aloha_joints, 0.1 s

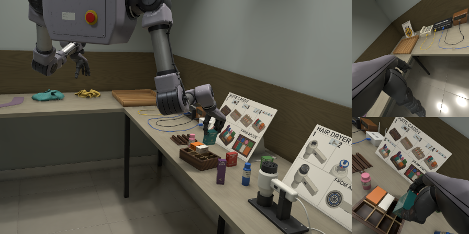R joints -16 17 102 -3 -58 47, 388 -394 168, 1 13 -99, 81 -58 -7, 45, tips 15 16 124, 23 76 125, 5 76 125, -12 43 56, -28 40 51. L joints 23 23 88 24 -73 -1, 593 425 327, 0 0 -100, -100 0 0, 96, tips 15 12 123, 26 -105 124, 5 -106 125, -16 -106 122, -40 -102 103. Torso joints 678. Base. Camera -1123 -677 668, 92 28 -28, 31 -95 5
[0.396, 0.408, 1.528, 0.411, -1.281, -0.018, 1.00, 0.015, 0.012, 0.123, 0.026, -0.105, 0.124, 0.005, -0.106, 0.125, -0.016, -0.106, 0.122, -0.040, -0.102, 0.103, -0.271, 0.293, 1.788, -0.051, -1.012, 0.826, 0.47, 0.015, 0.016, 0.124, 0.023, 0.076, 0.125, 0.005, 0.076, 0.125, -0.012, 0.043, 0.056, -0.028, 0.040, 0.051, 0.678, 0.000, 0.000, 0.000]

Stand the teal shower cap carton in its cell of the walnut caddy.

[0.396, 0.408, 1.528, 0.413, -1.282, -0.018, 1.00, 0.015, 0.012, 0.123, 0.026, -0.105, 0.124, 0.005, -0.106, 0.125, -0.016, -0.106, 0.122, -0.040, -0.102, 0.103, -0.239, 0.243, 1.720, -0.099, -0.982, 0.849, 0.32, 0.019, 0.053, 0.113, 0.022, 0.058, 0.121, 0.005, 0.057, 0.119, -0.012, 0.043, 0.056, -0.028, 0.041, 0.051, 0.678, 0.000, 0.000, 0.000]
